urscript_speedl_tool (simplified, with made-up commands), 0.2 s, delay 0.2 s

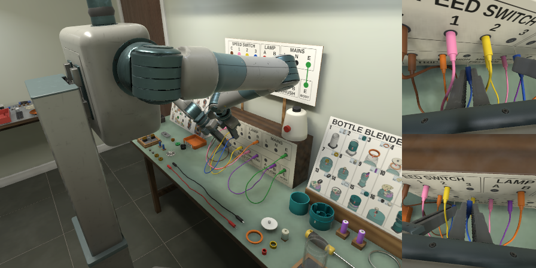R 126 603 1142, 31 85 43, 56 20 -80, 12. L 89 682 1196, 63 77 -3, 52 -45 -73, 12. Camera 1592, -3 45 89, 100 7 0

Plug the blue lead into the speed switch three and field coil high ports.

right: speedl(in_tool([0.000, -0.002, 0.000, 0.00, 0.00, 0.00]), a=5)
right: rq_move(255)
left: speedl(in_tool([0.000, 0.000, 0.000, 0.00, 0.00, 0.00]), a=5)
left: rq_move(255)
